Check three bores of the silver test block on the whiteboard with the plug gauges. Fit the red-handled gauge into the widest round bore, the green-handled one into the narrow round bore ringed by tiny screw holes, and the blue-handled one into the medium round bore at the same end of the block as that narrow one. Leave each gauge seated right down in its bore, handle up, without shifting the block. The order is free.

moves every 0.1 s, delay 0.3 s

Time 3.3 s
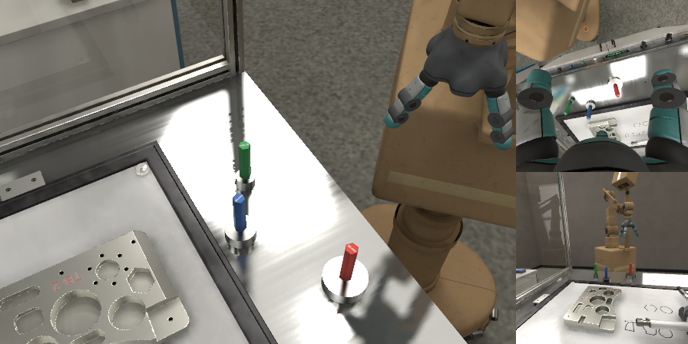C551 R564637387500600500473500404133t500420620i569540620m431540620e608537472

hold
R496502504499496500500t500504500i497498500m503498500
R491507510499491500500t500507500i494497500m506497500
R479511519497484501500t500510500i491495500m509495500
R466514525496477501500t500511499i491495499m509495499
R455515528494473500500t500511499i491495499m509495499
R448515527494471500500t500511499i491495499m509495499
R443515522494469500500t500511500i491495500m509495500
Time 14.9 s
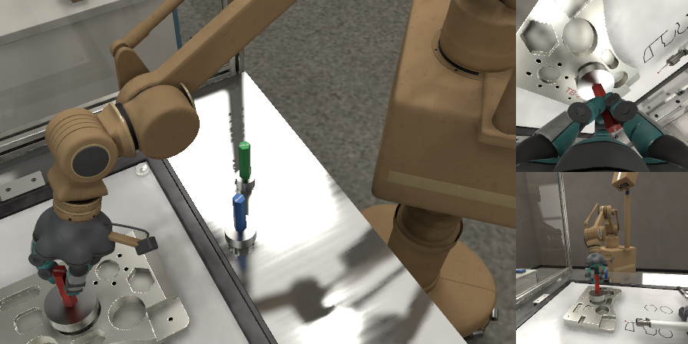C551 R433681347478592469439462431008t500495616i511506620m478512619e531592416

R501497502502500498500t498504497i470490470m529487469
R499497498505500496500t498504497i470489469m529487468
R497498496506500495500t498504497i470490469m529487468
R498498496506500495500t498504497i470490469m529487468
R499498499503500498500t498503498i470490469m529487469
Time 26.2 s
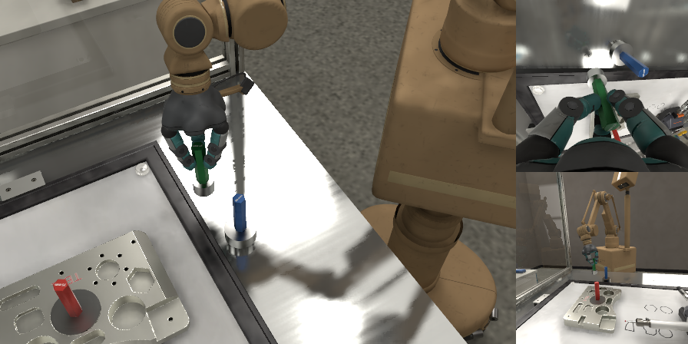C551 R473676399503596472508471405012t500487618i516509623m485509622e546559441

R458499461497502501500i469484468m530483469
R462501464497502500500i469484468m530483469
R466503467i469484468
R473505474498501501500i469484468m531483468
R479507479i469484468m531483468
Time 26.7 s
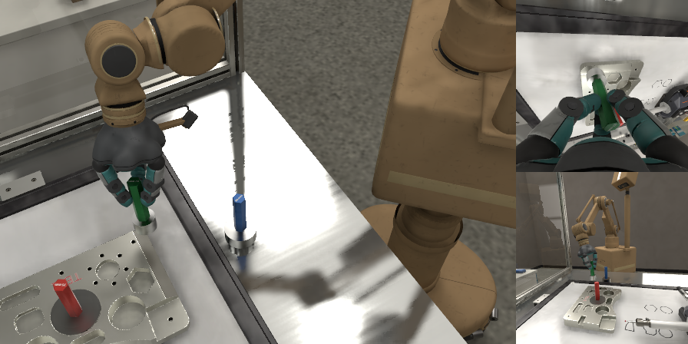C551 R451675379502594467503467406012t500487618i516509623m485509622e536571433

R486508487499501501500i469484468m531483468
R492509493i469484468m531483467
R497506498i468484468m531483468
R499502500i468484468m531483468
Rt499516487i468484468m531483468
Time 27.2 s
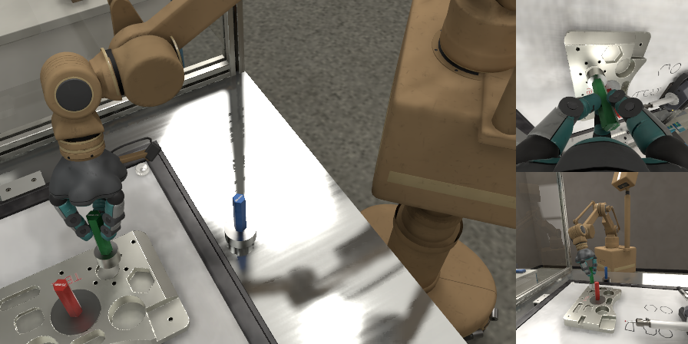C551 R439678367501594465502465406012t500487618i516509623m485509623e529585427

Rt499516487i468484468m531483468
R501499500499500500500t499516487i468484468m531483467
R500501500497500501500t499516487i468484468m531483467
R499504501494500501500t499516487i468484468m531483467
R499506501495500501500t499516487i468484467m531483467
R500506501t499516487i468485467m531483467
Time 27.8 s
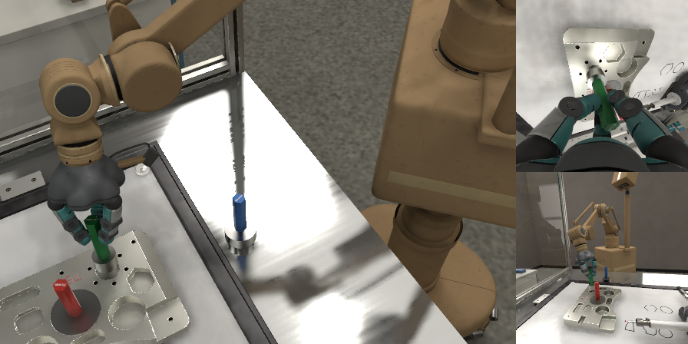C551 R438680367501594465502465407012t500487618i516509623m485509623e528587427

R501504499t499516487i468485467m531483467
R501504500t499516487i468485467m531483467
R501502502t499516487i468485467m531484467
R501501504t499516488i468485468m531484467
R501500501504500500500t499516488i468485468m532483467
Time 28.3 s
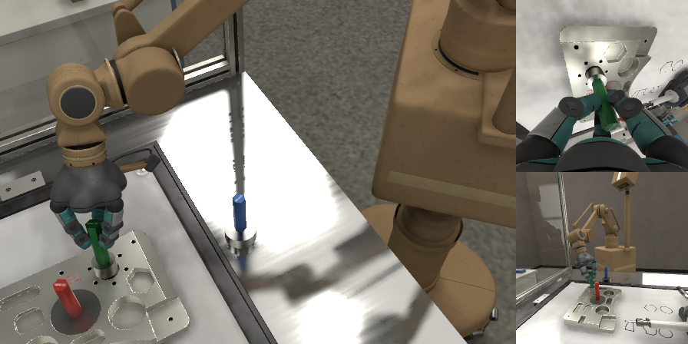C551 R438683367499591459502459409012t500487618i516509623m485509623e527589427

R501500497508500500500t499516488i468485468m531484467
R501500492511500500500t499516487i468485467m531484467
R501500492511500501500t499516487i468485467m532484467
R500500494t499516487i468485467m532484467
R500500498501500500500t499516487i468485467m532484466
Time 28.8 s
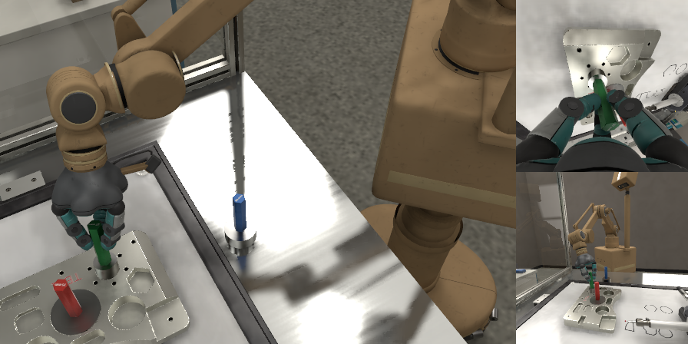C551 R438684367500593464502464407012t500487618i516509623m485509623e527589426

Rt499516487i468485467m532484466
R501500500t499515487i468485467m532483466
Rt499515487i468485467m532484466
R500499500t499515488i468485467m532483466
R500498501t499515488i468485467m532484466
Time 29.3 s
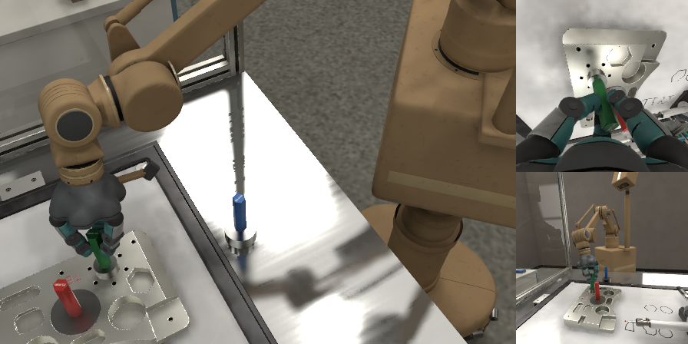C551 R438685365499596473502473404012t500487618i516509623m485509623e527592423

Rt499515489i468485467m532483466
Rt499515489i468485467m532483466
Rt499515489i468485467m532483466
Rt499515489i468485467m532483466
R501498500t499515489i468485467m532483466
Rt499515489i468485467m532483466
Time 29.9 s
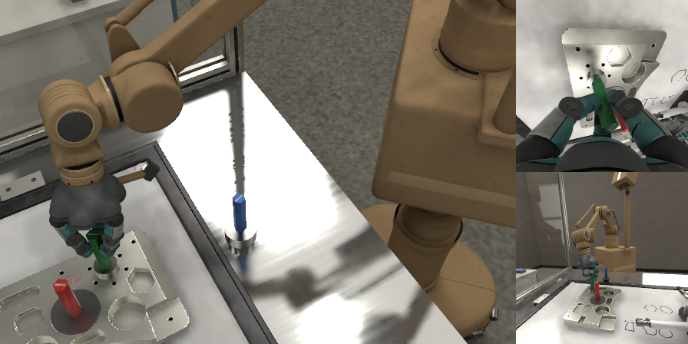C551 R438685365499596473502473404012t500487618i516509623m485509623e527592423

Rt499515489i467485467m532483466
Rt499515489i467485467m532483466
Rt499515489i467485467m532483466
R501499501t499514488i467485466m532483465
R501500500t499514489i467485467m532483465
R501501500t499514489i467485467m532483466
R500502500t499514489i467485466m532483465
R500503500t499514489i467485466m532483465
R500504500t499514489i467485466m532483465
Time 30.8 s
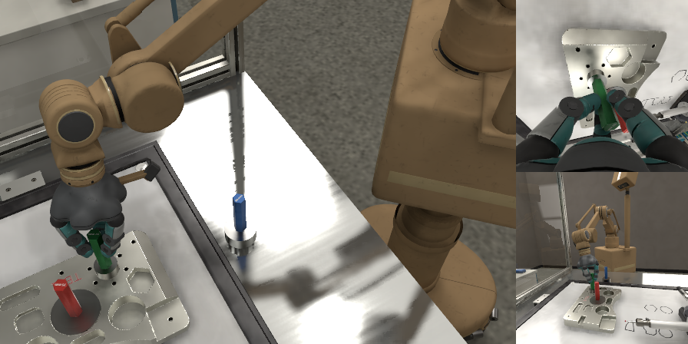C551 R438685365499596473503473404012t500487618i516509623m485509623e527592423

R501505500t499514490i467485467m532483465
R500499500t499513490i467485467m532483465
Rt499513490i467485467m532483465
Rt499514490i467485467m532483465
Rt499513490i467485466m532483465
Rt499513490i467485466m532483465
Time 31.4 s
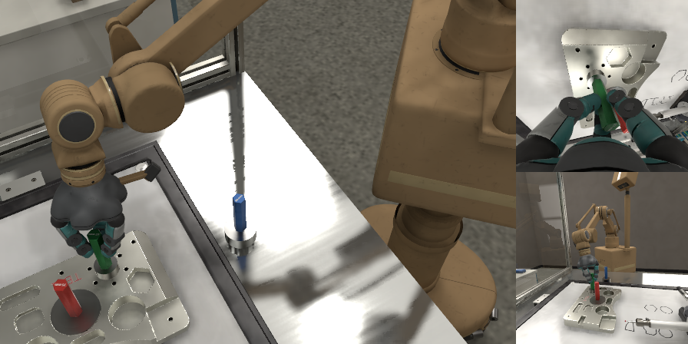C551 R438685365499596473502473404012t500487618i516509623m485509623e527592423

Rt499513490i467485466m532483465
R501501500t499508495i479490485m521490484
Rt500501500i498499499m502499499
Rt500499500i501500499m500500499
R500501500i503502498m498501497
R500500500t500499500m497502498
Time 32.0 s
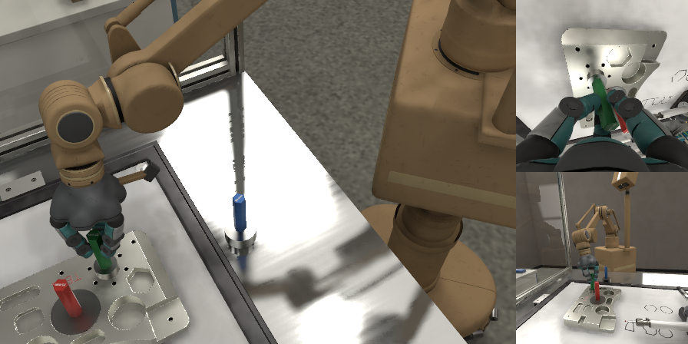C551 R438685365499596473502473404012t500487618i516509623m485509623e527592423

Rt500499500i501501497m498501497
R501495501t500495500i504502497m496502497
R501488502500501500500t500487500i506504498m494504498
R506479506500503500500t500484500i509505499m491505499
R517471511500505500500t500485500i510506500m489506500
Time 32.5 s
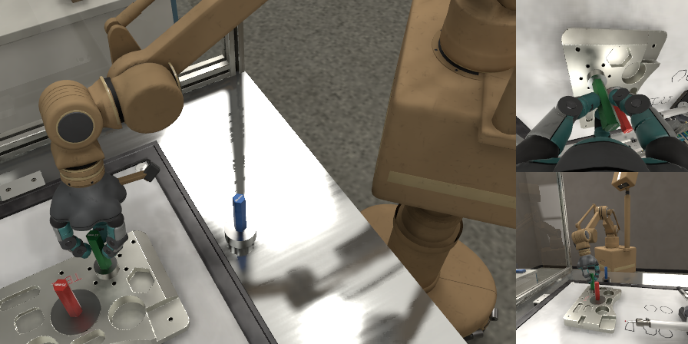C551 R438685365499596473502473404018t500485619i519511621m481511621e527592423

R530472517500506500500t500487501i511506501m488507501
R542481522500506500500m490506500
R549492526500504499500i504502501
R552498527500502499500i501501500m499501500
R552501527501501499500m501499500
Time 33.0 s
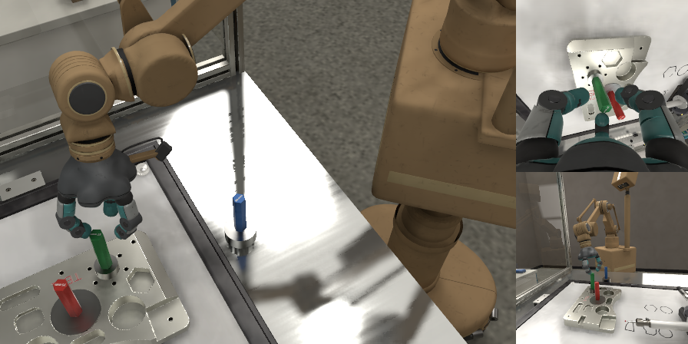C551 R445675369497596473496473404046t500468619i528516619m470517620e533579426

R551501527t500499500
R549501526502500499500
R547501523
R542501519502500499500
R535502515502501499500
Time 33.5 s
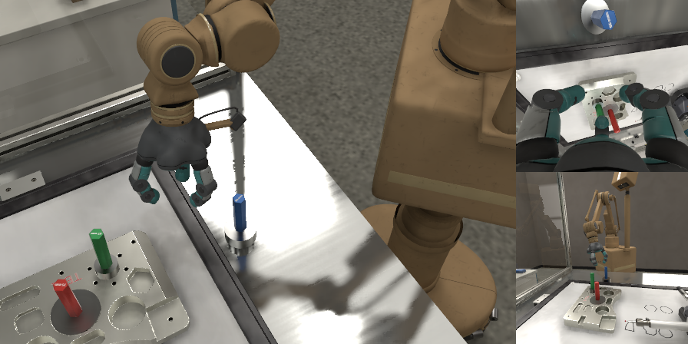C551 R471673383496596473492473404055t500463620i532519620m466519619e548560434

R526504510
R516507504501500499500
R508507501
hold
R501501500
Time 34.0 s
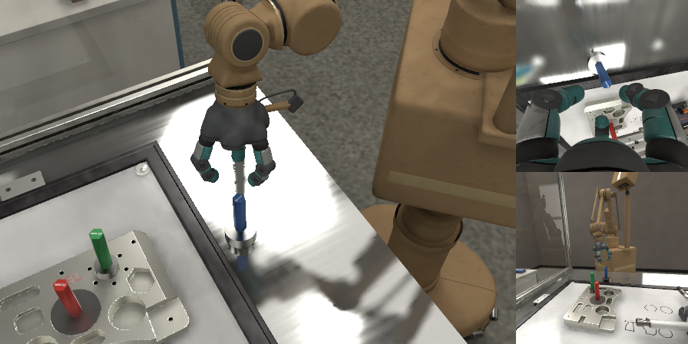C551 R491674392497597476491475404055t500462620i532519620m467519619e557552438

hold
hold
R497498499
R494497499500501500500
hold
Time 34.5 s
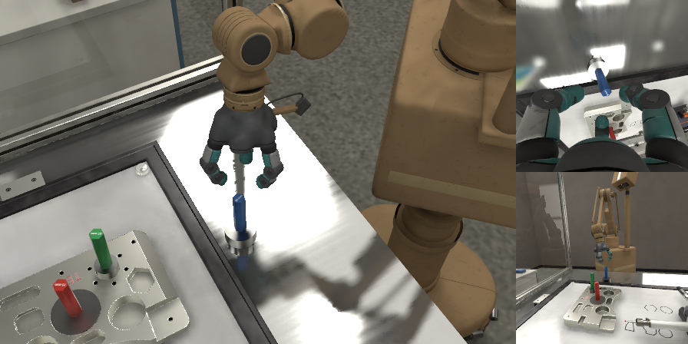C551 R493676392497597476491476403055t500462620i532519620m467519619e557552437

hold
hold
R500506498t500502500i498499500m501499500
R500515496t500506500i495497500m504498500
R499524493
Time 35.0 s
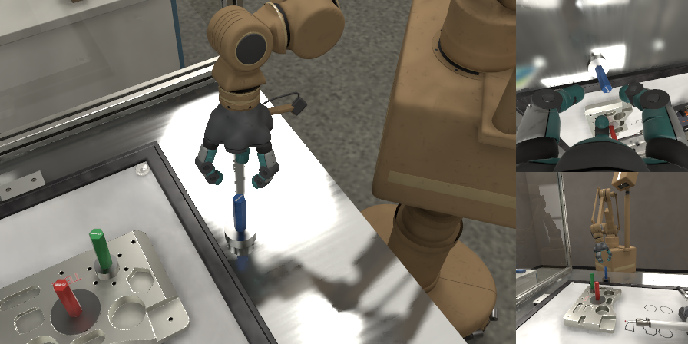C551 R491675392497597476490476403055t500462620i532519620m467519619e556552437

R498528492t500506500i495497500m504498500
R499528493t500505500i496498500m504498500
R500525495m504498500
R500519497t500501500m501499500
R500512499t500504498i495497497m504498498
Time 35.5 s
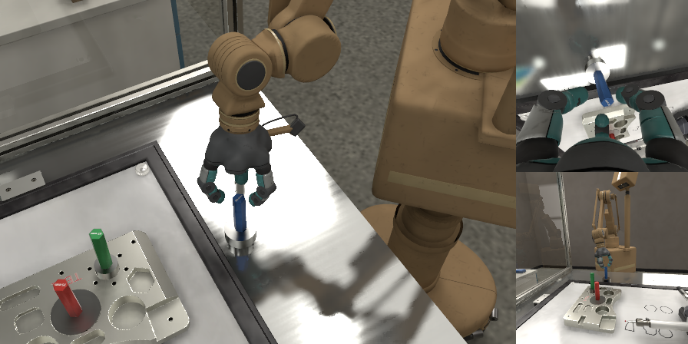C551 R491686389497597476490476403044t500469620i528516620m471517619e550558433

R501506500t500500499i499499500m502499500
hold
Rt500499501
hold
Ri498499500m501499500
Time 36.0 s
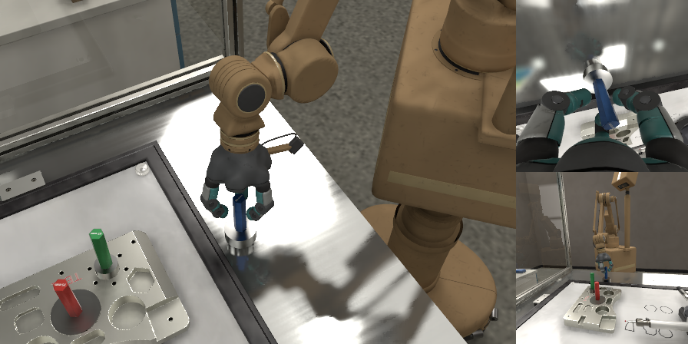C551 R491693388497597476490476403036t500472619i524514619m474515619e545564429

Rt500504500i495497500m504498500
Rt500505500
Rt500505500i495497500m504498500
Rt500505500i494496502m505497500
Rt500505500i494496503
Rt500506500i493496501m505497502
Rt500506500i495497500m506497503
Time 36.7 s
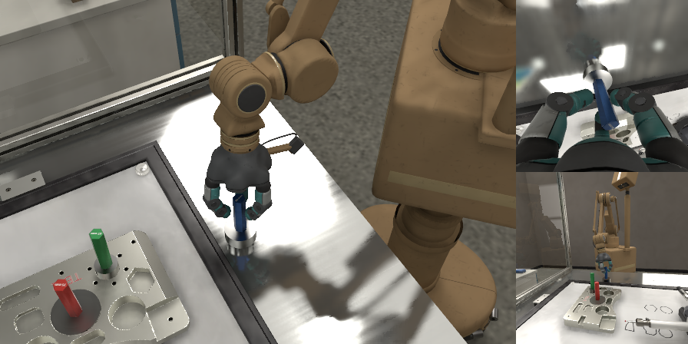C551 R491693388497597476490476403028t500476620i520512620m478513620e545564429

Rt500506499i498499498m507496501
Rt500506500i498499498
Rt500506500i499499498
Rt500504500i497498499m503498499
Rt500508493i484491490m515491491
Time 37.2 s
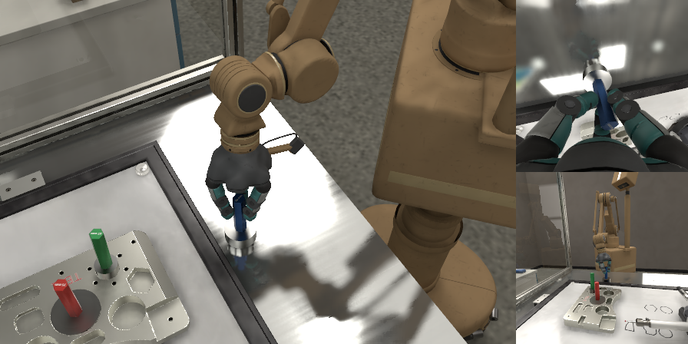C551 R491693388497597476490476403017t500484620i517510624m482510624e545564429

Rt500516485i473484478m526485479
Rt500521479i466481467m533481468
Rt500520481m531482469
R500497500t500519483
R498490498500501500500i469482468
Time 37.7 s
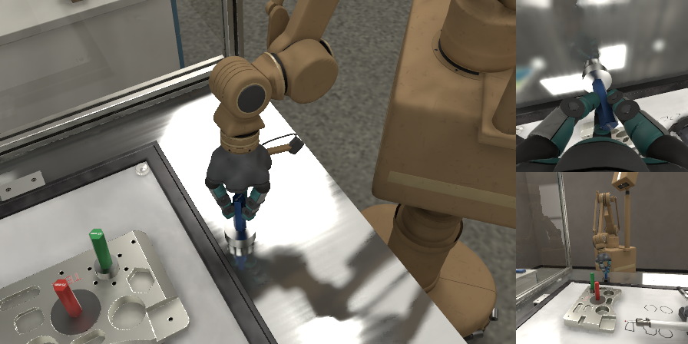C551 R491694388497597476490476403013t500486619i516509623m485509623e545564429

R495480494500503500500
R487472486500509500500
R478467477500515500500
R471469468499521500500
R468474464498524501500
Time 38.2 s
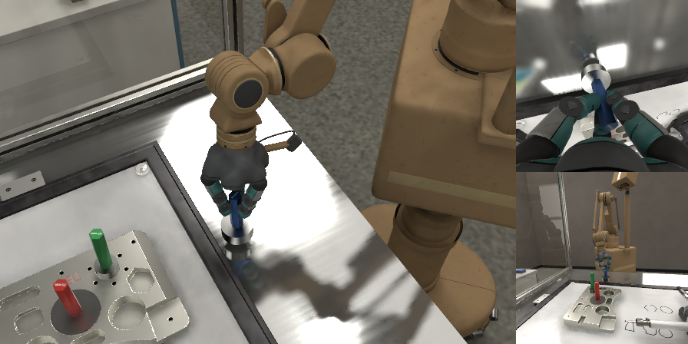C551 R489689386497597477486476404012t500487618i515509623m485509623e547562430

R467479461497526502500
R466482461497527503500
R464487461496525503500
R463492462496522503500
R466498466497518503500
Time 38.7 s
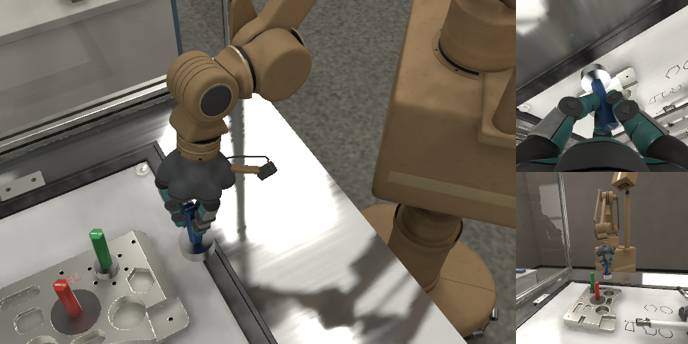C551 R473676368487597478450474417012t500487618i515509623m485509623e550561426

R470502471498513503500
R476506477498509503500
R481509483498506502500
R488510490
R494508495
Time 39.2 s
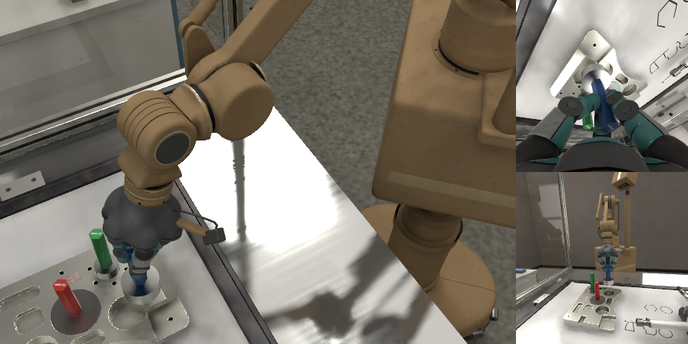C551 R456674350476595480427469439012t500487618i515509623m485509623e544572417

R499504499
hold
Rt501518485i468482468m531483469
hold
hold
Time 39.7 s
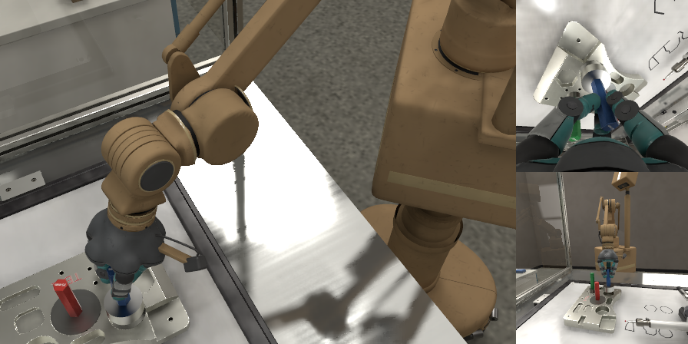C551 R451679346474594480425467442012t500487618i515509623m485509623e540579414

R501501501498500504500
R501504503496501506500
R502504503
R502503502499500502500
R501504501
R501504501
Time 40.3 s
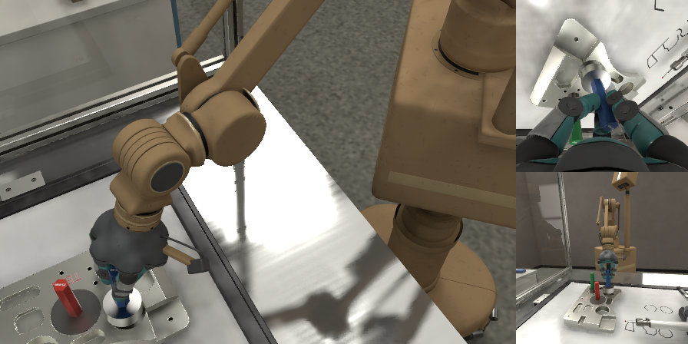C551 R451681347469592477427462444012t500487618i515509623m485509623e541579414

R502502503
R504500503500500499500
R501499501502500497500
R497499499504500494500
R495499497506500493500t501518485i468482467m532483469
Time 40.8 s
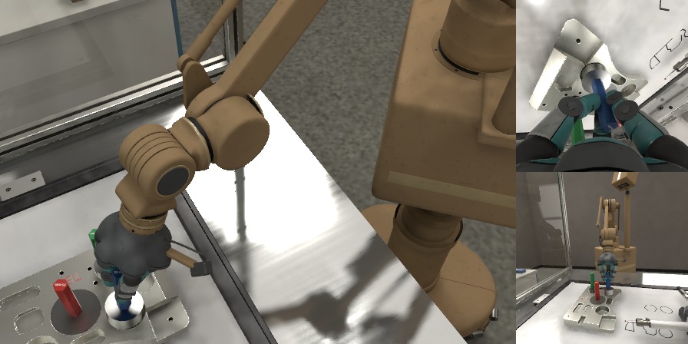C551 R452683347468592477427461444012t500487618i515509623m485509623e540579414

R496498497506500493500t501518485m532483469
R497499498t501518485m532483469
R499500499500500500500t501518485m532483469
R500499500t501517485m532483469
Rt501517485m532483469
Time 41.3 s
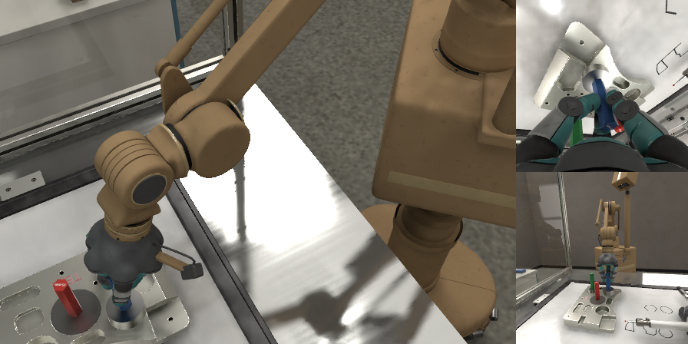C551 R450684346478596484424473441012t500487618i515509623m485509623e538584412

R500499501t501517485m532483469
Rt501517485m532483469
Rt501517486m532483469
Rt501517486m532483469
Rt501517486m532483469
R500499500t501517486m532483469
R501500499t501517486m532483469
R501502499t501517486m532483469
R500504500t501517486m532483469
R500503501t501517486m532483469
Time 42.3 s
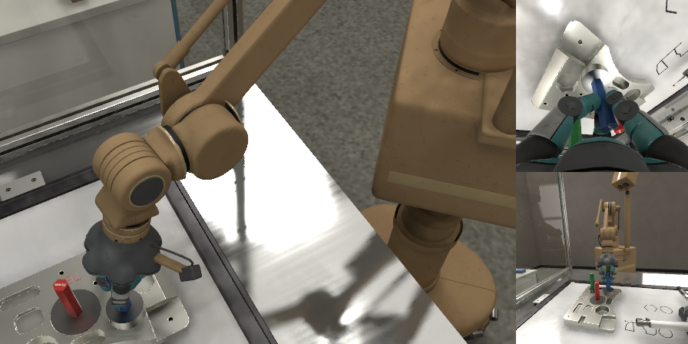C551 R450684346478596483424472441012t500487618i515509623m485509623e538585412

R500504501t501517486m532484469
R500505500t501517486m532484469
R500505500t501517487i468481467m532484469
R500504501t501517487m532484469
R500504501t501517486m532484468
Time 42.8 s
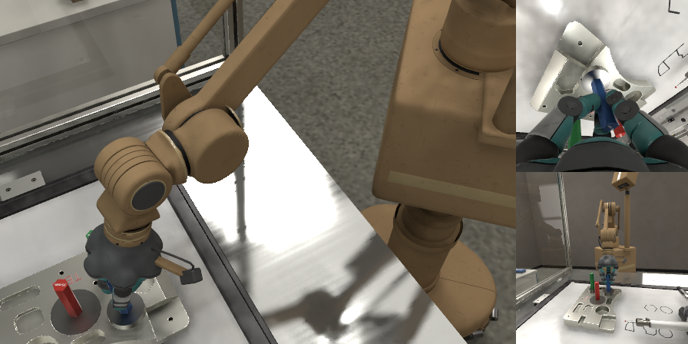C551 R450686346478596483424472441012t500487618i515509623m485509623e537586411

R500504501t501517486m532484469
R500505501t501517486m532484469
R500505501t501516486m532484468
R500498500t501516487m532484469
Rt501516487i467481466m532484469
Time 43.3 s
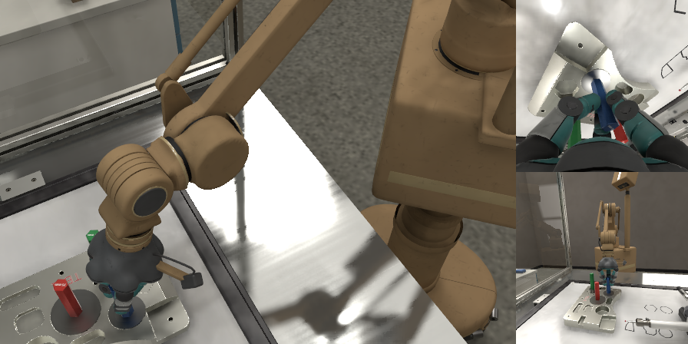C551 R450689345478596483424472441012t500487618i515509623m485509623e537588411

Rt501517487m532484469
R500499501t501517487m532484469
Rt501517487m532484469
Rt501517486m532484468
R500501501t501511492i476486481m523489482
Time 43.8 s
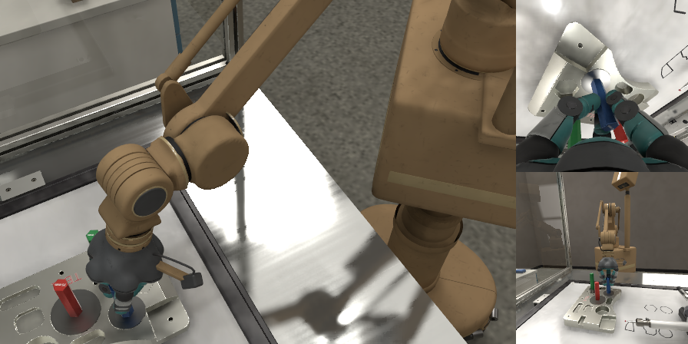C551 R450689345478596483424472441012t500487618i515509623m485509623e537588411

Rt500503498i494496497m506497497
Rt500499500i501500500m500500499
Ri501501499m499501499
R500500500t500499500i502501497m499501497
Rt500499500i504502498m498501497
R501497501t500496499i506504496m496502496
R503490503t500489500i511506496m492504496
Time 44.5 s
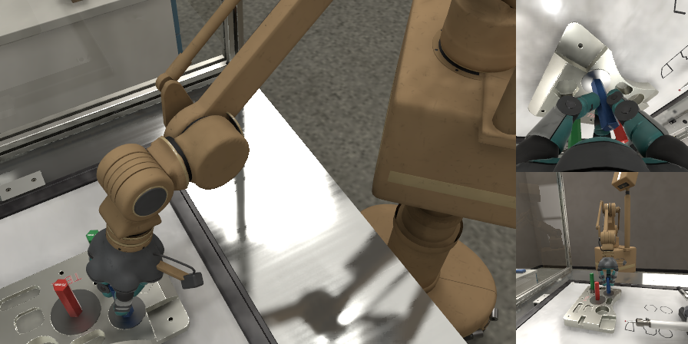C551 R450689345478596483424472441016t500485619i517510624m483510623e537588411

R507479506t500485500i512507494m490506497
R512466510t500485501i510506498m489506500
R517458512t500487501i509505500m489506501
R520455513t500491501i506504503
R520457512i503502502
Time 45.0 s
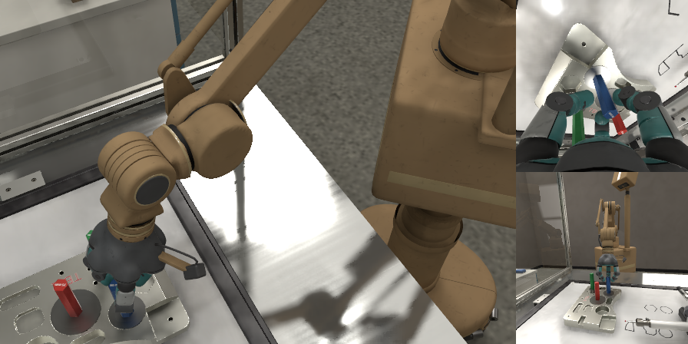C551 R452683347478596483424472441035t500474618i525515618m476514618e538584412

R515464511m498501501
R511471508
R507480505
R505487503
hold
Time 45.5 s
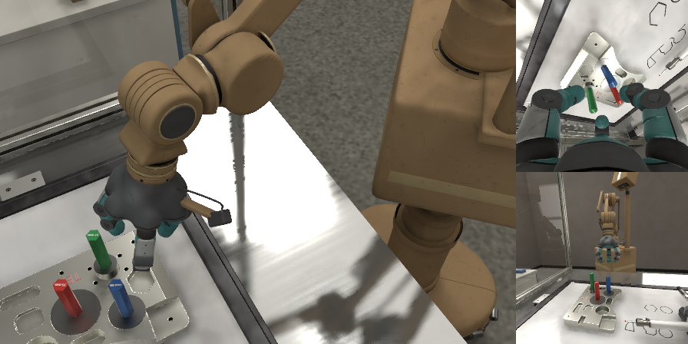C551 R461662353477596483424472441054t500463620i532519619m468519619e549566420

R501498501
hold
hold
hold
R500500500
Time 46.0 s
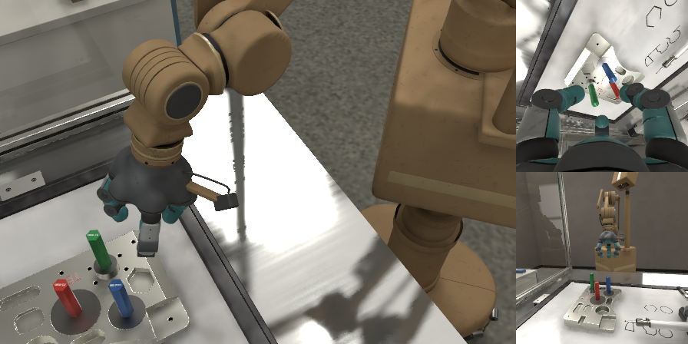C551 R462657354478596483424472441054t500463620i532519619m467519620e552562422

hold
hold
hold
hold
hold
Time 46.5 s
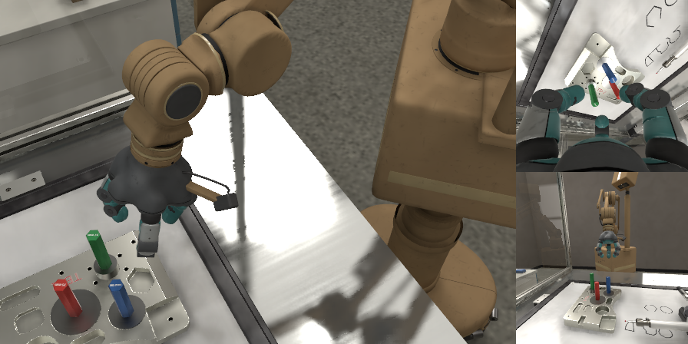C551 R462657354478596483424472441054t500463620i532519619m467519620e552562422

done
